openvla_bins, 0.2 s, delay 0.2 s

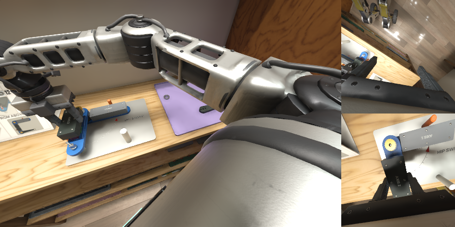R -341 25 401, 0 64 77, 94 -25 21, 48. L -404 121 2, 0 64 77, -74 51 -43, 110. Base. Head -42 50. Camera 433, 0 -64 -77

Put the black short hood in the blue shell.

129 130 131 128 128 128 88 128 128 128 128 128 128 255 128 128 128 128 128
